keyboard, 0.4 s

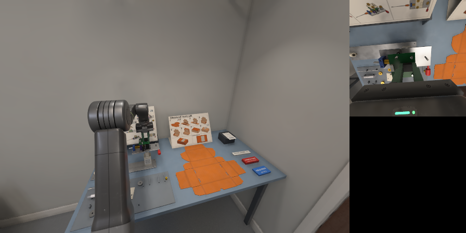R -202 473 687, 0 100 0, 97 0 25, 23. Camera 707, 0 40 92, 100 0 0

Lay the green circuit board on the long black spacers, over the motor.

> f16 w1 x23
